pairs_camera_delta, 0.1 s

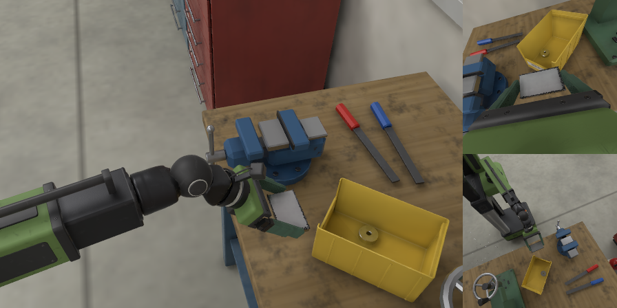R 115 116 906, 72 31 62, 25 73 -64, 100. Camera 1776, -1 -66 -75

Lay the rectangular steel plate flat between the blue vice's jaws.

position x=+1 y=-25 z=-10 rotation rx=+1.5 ry=+5.2 rz=-4.6 grip=-14
